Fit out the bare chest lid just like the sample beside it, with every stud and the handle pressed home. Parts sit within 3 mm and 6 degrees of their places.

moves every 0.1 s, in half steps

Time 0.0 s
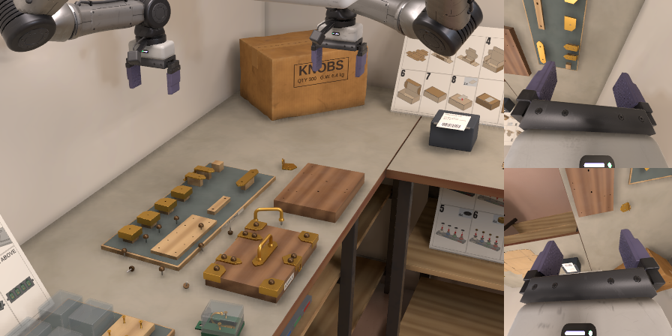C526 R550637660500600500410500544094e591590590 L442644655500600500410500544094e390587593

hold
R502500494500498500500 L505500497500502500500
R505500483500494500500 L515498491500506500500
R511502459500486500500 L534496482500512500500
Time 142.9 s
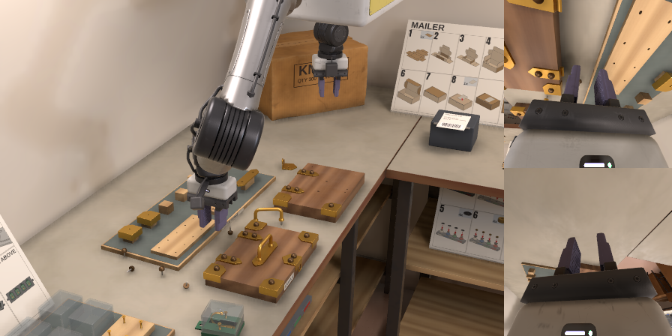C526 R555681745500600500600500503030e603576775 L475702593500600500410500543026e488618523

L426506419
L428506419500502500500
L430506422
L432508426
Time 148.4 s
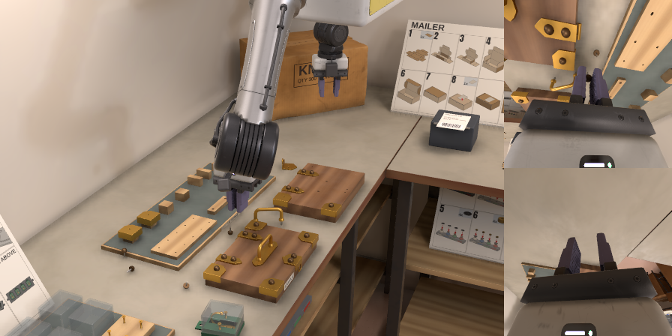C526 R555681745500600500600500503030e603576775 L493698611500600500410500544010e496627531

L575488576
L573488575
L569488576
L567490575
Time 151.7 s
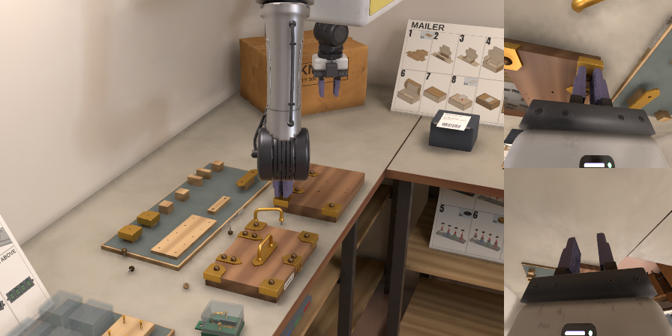C526 R555681745500600500600500503030e603576775 L518706638504600496410506543010e513644560

L499506502
L499508502
L499508502500500500514
L499506502500500500505
L499506502
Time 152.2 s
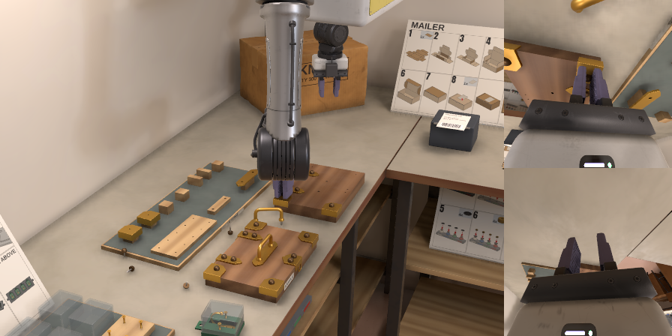C526 R555681745500600500600500503030e603576775 L518706638504600495410506543010e513644560

hold
hold
hold
hold
L500500500
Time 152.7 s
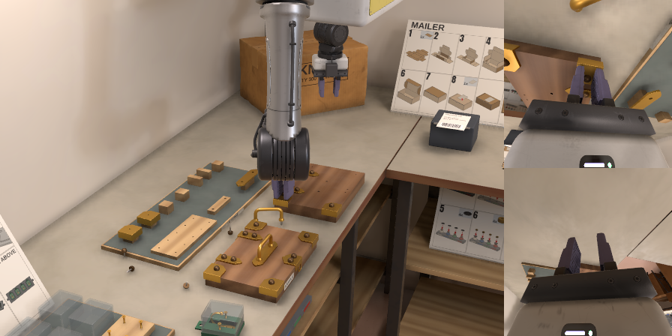C526 R555681745500600500600500503030e603576775 L518707638504600496410506543015e513644560

L500496500499500502500
L500490500503500503500
L501484498507500506500
L501486496505500505500
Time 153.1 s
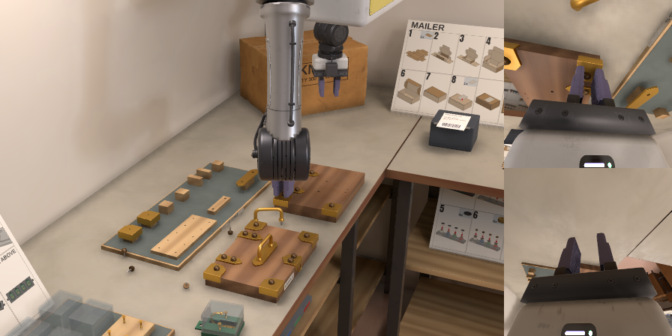C526 R555681745500600500600500503030e603576775 L518705638502600498410502543015e513644559

L502490501505500505500
L501496502
hold
hold
L500500500500500500484
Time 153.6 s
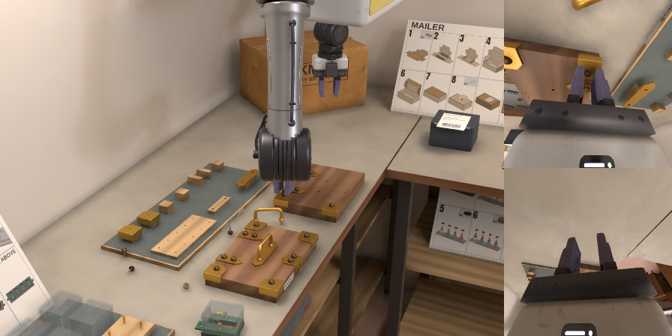C526 R555681745500600500600500503030e603576775 L518704638499600500410499543015e513643558

hold
hold
hold
hold
hold
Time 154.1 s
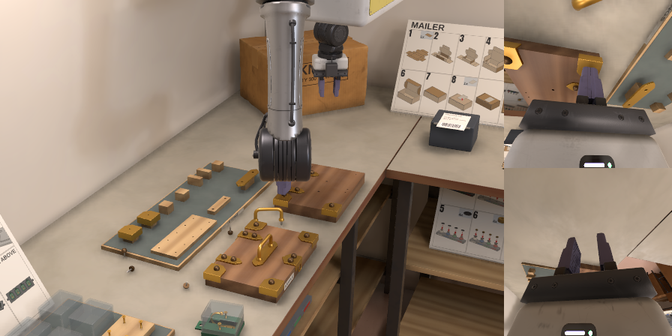C526 R555681745500600500600500503030e603576775 L518704638499600500410499543000e513643558

L500502500
L498504499
L498510499
L499516498
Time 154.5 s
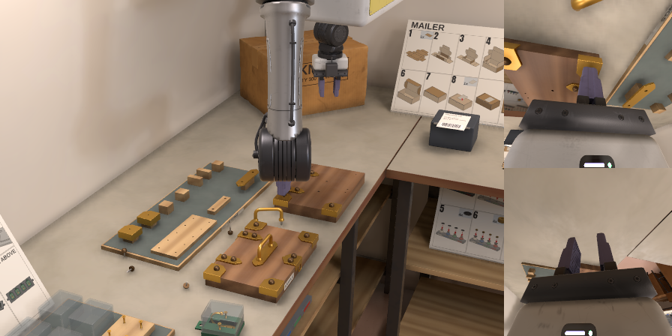C526 R555681745500600500600500503030e603576775 L518704638499600500410499543000e513643558

L501520498
L501518498
L500516500
hold
